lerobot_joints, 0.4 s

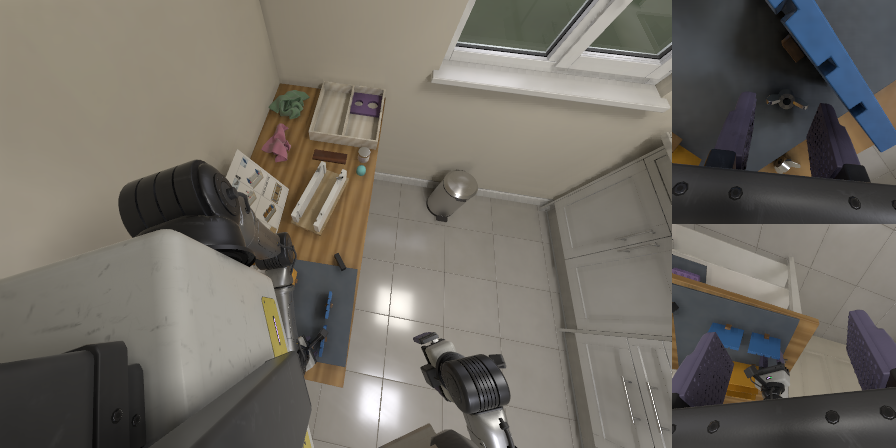R joints 49 39 -77 126 57 -96 81, 357 -130 1190, 0 0 -100, 0 -100 0, 94. L joints 5 10 -101 87 -8 -81 -67, 44 -31 893, 20 4 -98, 18 -98 0, 44. Torso joints 763. Base. Head 70 69. Camera 179 52 1806, 12 34 -93, 94 -34 0
{"right_j1.pos": 49.1, "right_j2.pos": 39.1, "right_j3.pos": -76.5, "right_j4.pos": 125.6, "right_j5.pos": 56.7, "right_j6.pos": -96.4, "right_j7.pos": 80.7, "right_grip.pos": 100, "left_j1.pos": 4.8, "left_j2.pos": 9.7, "left_j3.pos": -101.4, "left_j4.pos": 87.2, "left_j5.pos": -8.1, "left_j6.pos": -81.3, "left_j7.pos": -66.8, "left_grip.pos": 47, "t1.pos": 763.4, "forward.pos": 0.0, "left.pos": 0.0, "turn_left.pos": 0.0, "pan.pos": 70.1, "tilt.pos": 68.8}

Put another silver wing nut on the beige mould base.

{"right_j1.pos": 49.1, "right_j2.pos": 39.1, "right_j3.pos": -76.5, "right_j4.pos": 125.6, "right_j5.pos": 56.7, "right_j6.pos": -96.4, "right_j7.pos": 80.7, "right_grip.pos": 100, "left_j1.pos": 4.5, "left_j2.pos": 9.0, "left_j3.pos": -101.3, "left_j4.pos": 83.5, "left_j5.pos": -8.2, "left_j6.pos": -78.3, "left_j7.pos": -66.2, "left_grip.pos": 47, "t1.pos": 763.4, "forward.pos": 0.0, "left.pos": -0.1, "turn_left.pos": 0.0, "pan.pos": 70.1, "tilt.pos": 68.8}
